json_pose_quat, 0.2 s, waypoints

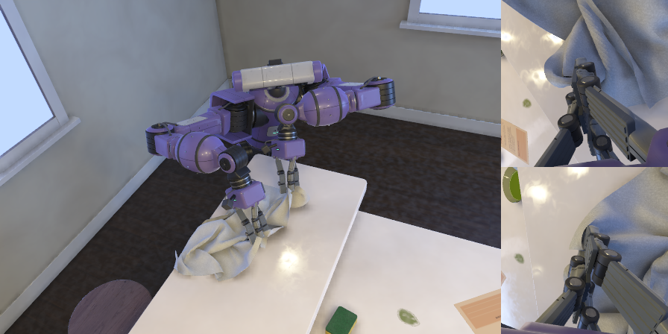R 677 -287 111, 49 8 -87, -79 -38 -48, 0. L 527 -124 110, 47 -18 -86, -87 -24 -43, 0. Camera 1471 -482 1111, -73 18 -66, 32 94 -10
{"right": {"position": [0.677, -0.287, 0.111], "rotation": [0.174, -0.809, 0.529, -0.191], "gripper": 0.000}, "left": {"position": [0.527, -0.124, 0.110], "rotation": [0.084, -0.747, 0.612, -0.247], "gripper": 0.000}}

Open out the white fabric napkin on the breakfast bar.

{"right": {"position": [0.681, -0.289, 0.125], "rotation": [0.209, -0.783, 0.540, -0.230]}, "left": {"position": [0.524, -0.120, 0.124], "rotation": [0.101, -0.699, 0.643, -0.297]}}
